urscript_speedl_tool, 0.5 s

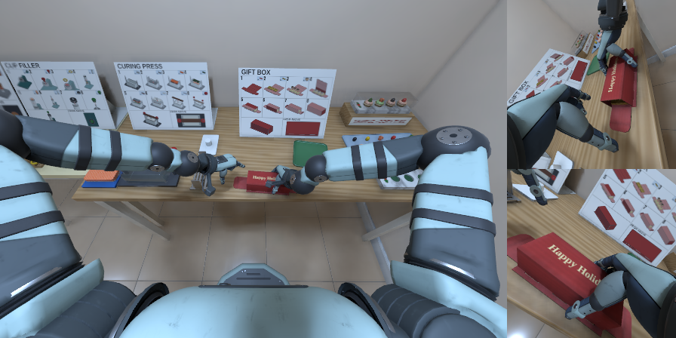R 82 578 350, -31 95 2, 7 0 100, 80, tips 12 -7 104, 18 86 105, 4 85 105, -11 87 102. L -74 515 345, 14 98 11, -76 18 -63, 58, tips 12 9 104, 13 -88 104, 5 -36 63, -9 -33 56. Base. Head 0 54. Camera 606, 0 81 58, 100 0 0

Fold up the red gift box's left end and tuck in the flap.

speedl(in_tool([0.000, 0.000, 0.000, 0.00, 0.00, 0.00]), a=5) # right
rq_move(57) # right
set_thumb([0.000, 0.008, 0.000]) # right
set_index([0.000, 0.000, 0.000]) # right
set_middle([0.000, -0.034, 0.000]) # right
set_ring([0.000, -0.037, 0.000]) # right
speedl(in_tool([0.001, -0.016, 0.004, 0.13, 0.13, 0.45]), a=5) # left
rq_move(159) # left
set_thumb([-0.001, -0.033, 0.001]) # left
set_index([0.000, 0.022, 0.001]) # left
set_middle([0.000, 0.000, 0.000]) # left
set_ring([0.000, 0.000, 0.000]) # left
set_base([0.000, 0.000, 0.000])
set_head([0.00, 0.00])
